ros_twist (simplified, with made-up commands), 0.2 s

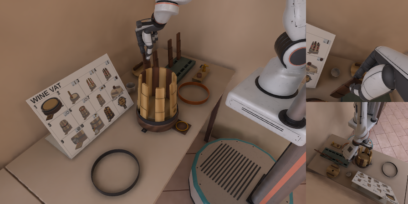R 582 286 1031, -3 1 -100, 98 -21 -3, 0, tips 21 50 177, 24 77 179, 9 64 89, -15 60 80, -31 59 73. Camera -69 865 1533, 53 -51 -68, -69 -72 0

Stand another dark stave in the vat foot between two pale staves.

twist: {linear: {x: 0.008, y: 0.064, z: 0.004}, angular: {x: 0.01, y: 0.00, z: -0.59}}
gripper: {position: 0.000}
thumb: {thumb_x: 0.007, thumb_y: 0.002, thumb_z: -0.001}
index: {index_x: 0.000, index_y: 0.000, index_z: 0.000}
middle: {middle_x: 0.000, middle_y: 0.000, middle_z: 0.000}
ring: {ring_x: 0.000, ring_y: 0.000, ring_z: 0.000}
little: {little_x: 0.000, little_y: 0.000, little_z: 0.000}
